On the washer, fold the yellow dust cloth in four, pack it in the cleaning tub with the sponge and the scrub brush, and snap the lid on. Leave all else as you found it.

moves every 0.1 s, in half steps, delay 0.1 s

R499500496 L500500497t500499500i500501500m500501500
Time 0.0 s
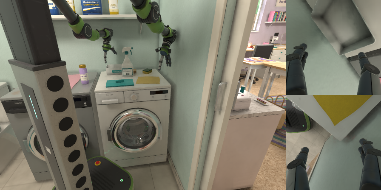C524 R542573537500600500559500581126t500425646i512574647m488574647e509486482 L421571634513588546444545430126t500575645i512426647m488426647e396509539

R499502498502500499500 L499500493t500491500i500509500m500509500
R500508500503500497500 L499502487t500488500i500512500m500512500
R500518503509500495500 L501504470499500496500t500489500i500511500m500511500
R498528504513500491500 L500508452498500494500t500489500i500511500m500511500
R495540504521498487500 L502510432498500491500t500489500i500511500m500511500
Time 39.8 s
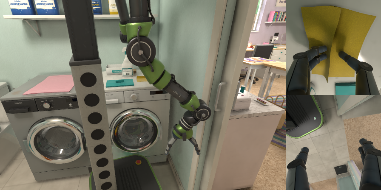C524 R546641390508600500600492498126t500425646i512574647m488574647e500523392 L512607580500600500502500400025t500520643i512478645m488478645e478517526

Lt500496500i500504500m500504500
Lt500496500i500504500m500504500
Li500504500m500504500
Lt500497500i500504500m500504500
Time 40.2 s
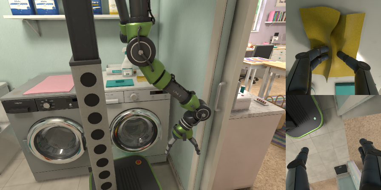C524 R546641390508600499600492498126t500425646i512574647m488574647e500523392 L512607580500600500502500400016t500516643i512482645m488483645e479517527

Lt500497500i500504500
Lt500497500i500504500m500503500
Lt500496499m500503499
Li500504499m500503499
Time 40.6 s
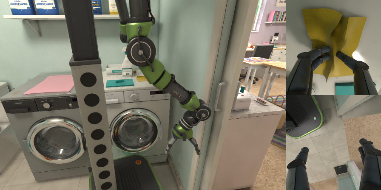C524 R546641390508600499600492498126t500425646i512574647m488574647e500523392 L512607580500600500502500400010t500513643i512485645m488486645e479517527

Lt500497499m500503499
Lm500503500
hold
L499504498t500498500i500502500
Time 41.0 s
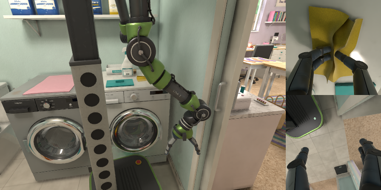C524 R546641390508600499600492498126t500425646i512574647m488574647e500523392 L512607580500600500502500400005t500510642i512488644m488489644e479517527

hold
Li500502500m500501500
Lt500498500i500502500m500502500
Li500502500
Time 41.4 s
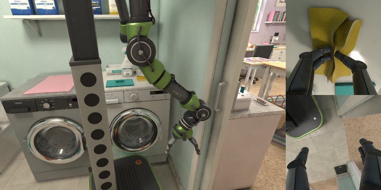C524 R546641390508600499600492498126t500425646i512574647m488574647e500523392 L512607580500600499501499400002t500509643i512489645m488490645e479517527

Li500503500
Lt500498499m500502500
Lt500502501i500499501m500498501
Lt500519504i500482504m500482504
Lt500537503i500466503m500466503
Lt500535503i500460502m500459502
Lt500533498i500463499m500461498
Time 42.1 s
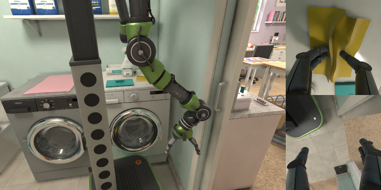C524 R546641390508600500600492498126t500425646i512574647m488574647e500523392 L512606580500600500501500400055t500539647i512467648m488467648e478517526

Lt500517498i500469496m500468496
Lt500508499i500478496m500478496
Li500485497m500494499
Li500492498m500506501
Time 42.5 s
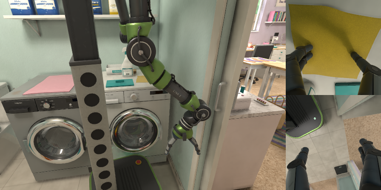C524 R546641390508600499600492498126t500425646i512574647m488574647e500523392 L512607580500600499501499400101t500554646i512436644m488436644e478517526

Lt500497500i500506502m500509503
Lt500493500i500514503m500510502
Lt500490500i500517503m500510502
Lt500491500i500513502m500510501
